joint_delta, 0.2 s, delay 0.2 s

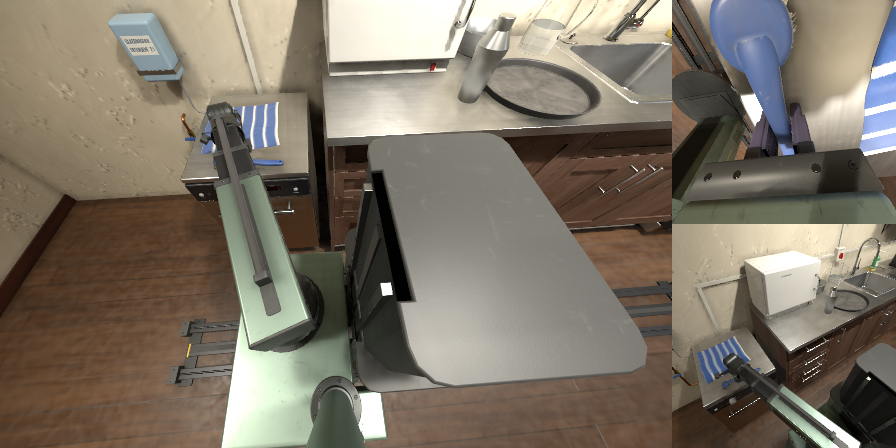R joints 70 83 83 0 -90 -70, 244 -531 739, 0 0 -100, 1 -100 0, 18. Torso joints 452. Base. Camera -49 102 1318, -3 -52 -85, -100 7 0

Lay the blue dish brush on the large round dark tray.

R500500500500500500482 T538 B500500500
